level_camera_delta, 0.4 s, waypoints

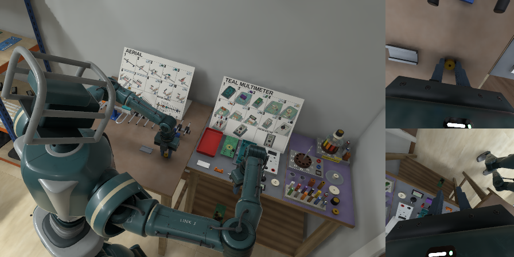R 280 874 561, 0 100 0, -91 0 -41, 32. L -16 1039 839, 0 100 0, 94 0 -33, 26. Base. Camera 1056, 8 71 70, 99 -11 0

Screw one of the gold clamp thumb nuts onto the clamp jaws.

R500500500 L499496501500500500492 B500500500
